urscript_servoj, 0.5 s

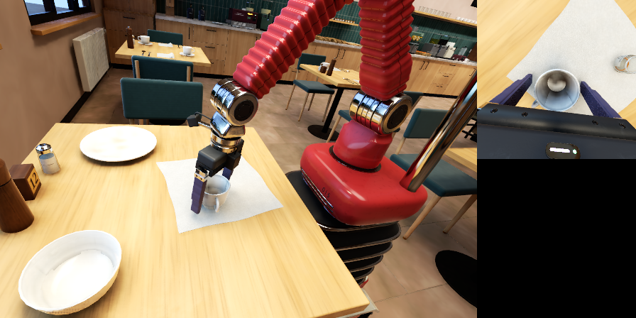R joints -11 29 114 -9 34 64, 534 78 30, 8 -7 -99, -71 -70 0, 118. Camera 644 538 462, -29 -79 -54, -96 25 15
servoj([-0.1974, 0.5066, 1.9872, -0.1582, 0.5923, 1.1198])
rq_move(20)

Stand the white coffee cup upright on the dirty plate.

servoj([-0.1977, 0.5063, 1.9882, -0.1583, 0.5924, 1.1201])
rq_move(139)
